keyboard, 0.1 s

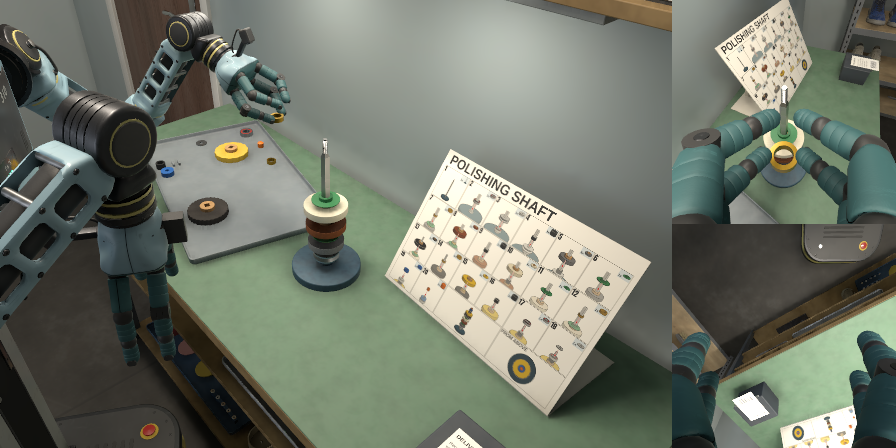R -208 459 451, 0 100 0, -20 0 98, 112, tips 19 -66 131, 19 66 131, -19 66 131, -19 -66 131. L -108 454 965, 76 50 -42, -49 0 -87, 9, tips 19 15 129, 19 -11 128, -19 -18 130, -19 18 130. Base. Camera 812, 0 60 80, 100 0 0

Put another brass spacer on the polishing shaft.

L> d5 s3
